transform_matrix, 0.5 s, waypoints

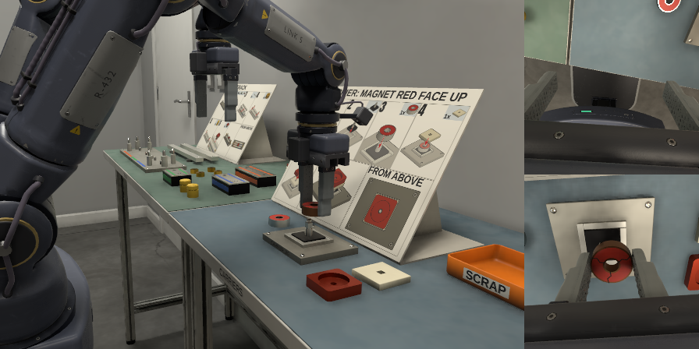R 505 -242 76, 1 0 -100, -8 -100 0, 41. L 446 -5 214, 0 0 -100, 0 -100 0, 110. Camera 36 -797 275, 54 82 -20, 84 -55 1
right matrix: 0.997 -0.083 0.006 0.505 -0.083 -0.997 0.001 -0.242 0.006 -0.001 -1.000 0.076; gripper: 0.041
left matrix: 1.000 0.000 -0.002 0.446 0.000 -1.000 0.001 -0.005 -0.002 -0.001 -1.000 0.214; gripper: 0.110

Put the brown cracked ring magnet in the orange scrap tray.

right matrix: 0.989 -0.105 0.108 0.528 -0.105 -0.994 -0.011 -0.431 0.109 -0.001 -0.994 0.084; gripper: 0.036
left matrix: 1.000 0.000 -0.001 0.446 0.000 -1.000 0.001 -0.005 -0.001 -0.001 -1.000 0.214
